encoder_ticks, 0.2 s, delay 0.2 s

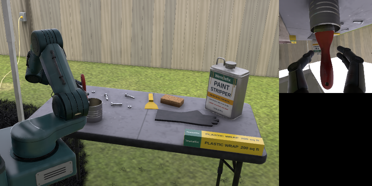R joints -9 -82 34 109 -63 76 55, 389 303 152, 87 -20 -46, 24 97 3, 55, tips 0 -35 122, 10 34 123, -10 34 123. Torso joints 544. Camera -179 -832 696, 56 72 -40, 80 -60 4
1943,1116,2436,3287,1336,2916,2678,55,0,-35,122,10,34,123,-10,34,123,544

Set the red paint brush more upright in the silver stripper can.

1930,1108,2426,3286,1354,2933,2675,62,0,-38,122,10,37,123,-10,37,123,544
